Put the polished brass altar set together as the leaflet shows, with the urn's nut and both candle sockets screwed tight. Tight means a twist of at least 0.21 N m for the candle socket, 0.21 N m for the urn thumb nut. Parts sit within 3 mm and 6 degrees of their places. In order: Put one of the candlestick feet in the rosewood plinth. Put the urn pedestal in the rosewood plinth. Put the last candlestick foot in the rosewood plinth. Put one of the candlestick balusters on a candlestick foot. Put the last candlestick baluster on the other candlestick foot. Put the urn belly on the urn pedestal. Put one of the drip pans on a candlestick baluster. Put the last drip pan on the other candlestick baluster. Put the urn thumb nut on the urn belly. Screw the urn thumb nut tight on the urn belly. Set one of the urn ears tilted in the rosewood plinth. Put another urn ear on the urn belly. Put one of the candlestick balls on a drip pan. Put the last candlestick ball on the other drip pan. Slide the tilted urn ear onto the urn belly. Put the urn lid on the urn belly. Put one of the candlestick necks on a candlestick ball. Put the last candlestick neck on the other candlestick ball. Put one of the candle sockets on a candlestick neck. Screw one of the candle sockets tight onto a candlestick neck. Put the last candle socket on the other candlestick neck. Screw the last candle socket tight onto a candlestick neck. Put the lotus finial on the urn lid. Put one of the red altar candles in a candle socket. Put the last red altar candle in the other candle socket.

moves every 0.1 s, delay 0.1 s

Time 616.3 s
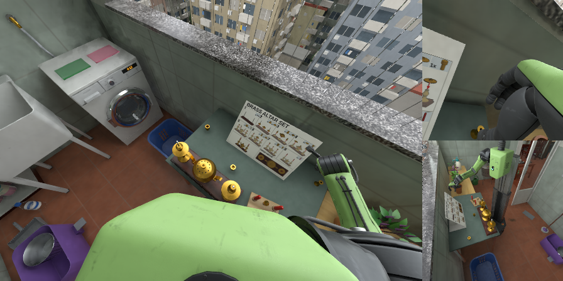C561 R627656301513599501592488537038t515520624i523573625m507574626r490540566e598610215

R535535489501502500500
R536536489
R535537489502500500500
R532537490502499501500
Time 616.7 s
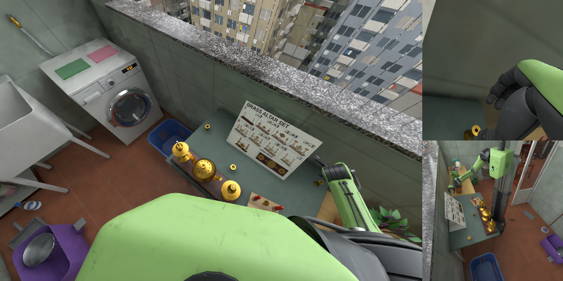C561 R642671296513599502593488535038t515520624i523573625m507574626r490540566e598610215

R526536491501496501500
R519534493501494500500
R512529496501493500500
R505522498501493500500
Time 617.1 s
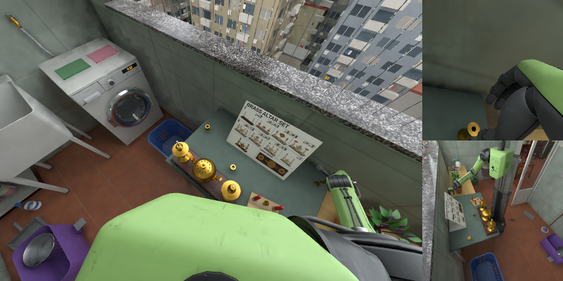C561 R653687293511599504591488539038t515520624i523573625m507574626r490540566e596612219

R502512499
R501504499500498500500
R500500500
hold
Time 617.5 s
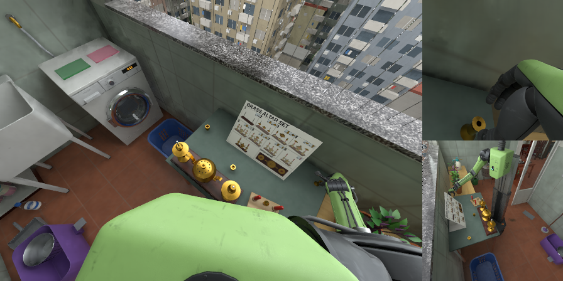C561 R654693292511599505589488545038t515520624i523573625m507574626r490540566e595614221

hold
R500499500
R500503500500499500500
R500511500500496500500
R499518500500495500500
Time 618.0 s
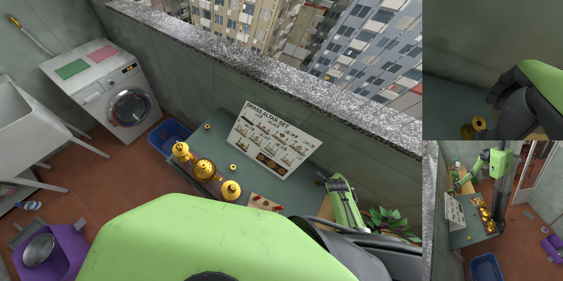C561 R654694292511599505588488546038t515520624i523573625m507574626r490540566e595614221

R499520500500495500500
R500519500500495500500
R500516500
R501510500500498500500
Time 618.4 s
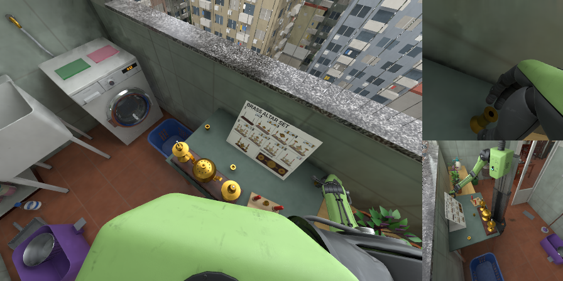C561 R654703292510599506584488553038t515520624i523573625m507574626r490540566e592617226

hold
hold
hold
Rt500505500i500495500m500494500
R500500500
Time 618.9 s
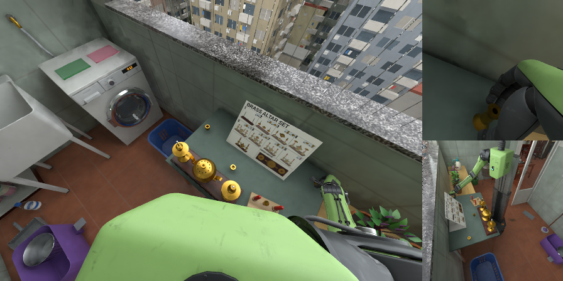C561 R654704292510599506584488554038t515520624i523573625m507574626r490540566e591618228

Rt500505500m500494500
Rt500505500i500495500m500494500
Rt500504500i500495500m500494500
Rt500504500i500495500m500494500
